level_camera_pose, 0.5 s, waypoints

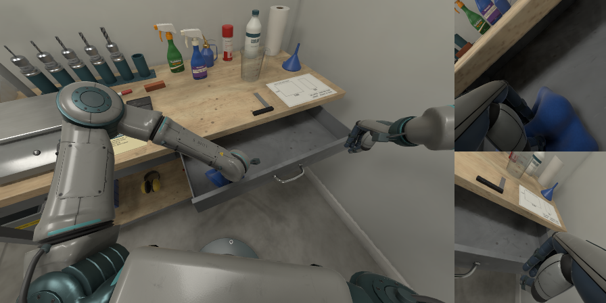R 391 383 295, 1 100 -1, 8 1 100, 5, tips 15 37 122, 21 58 122, 4 58 123, -12 58 119, -28 60 108. L -6 581 334, 0 100 0, 39 0 -92, 15, tips 14 -18 122, 20 -48 119, 4 -48 123, -12 -48 120, -28 -50 106. Camera 610, 0 81 59, 100 0 0
R598596324501600499508501600005t500500500i500500500m500500500r500500500l500500500 L498645333500600500539500408015t500500500i500500500m500500500r500500500l500500500

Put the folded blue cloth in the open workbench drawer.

R598596324501600500507500600006t500499500r500501500l500501500 L498646333500600500539500408039t501495500i502469503m501470498r500471499l500476502
